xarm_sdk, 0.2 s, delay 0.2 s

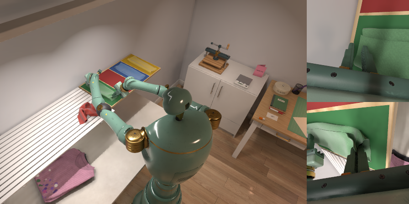R 571 227 1183, 40 49 -77, -66 -42 -62, 3. L 772 362 1188, 73 4 -68, -62 -40 -68, 17. Base. Camera -597 472 2302, 64 -31 -70, -37 -93 8
right.set_servo_cartesian([570.8, 226.5, 1182.5, -141.3, 9.1, -50.3])
right.set_gripper_position(23)
left.set_servo_cartesian([771.7, 362.0, 1188.1, -135.2, -15.4, -71.9])
left.set_gripper_position(130)
base.move(0.0, 0.0, 0.0)

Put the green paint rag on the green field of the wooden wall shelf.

right.set_servo_cartesian([557.8, 217.4, 1184.5, -141.6, 9.2, -50.0])
right.set_gripper_position(104)
left.set_servo_cartesian([777.6, 364.9, 1186.2, -132.9, -14.7, -72.3])
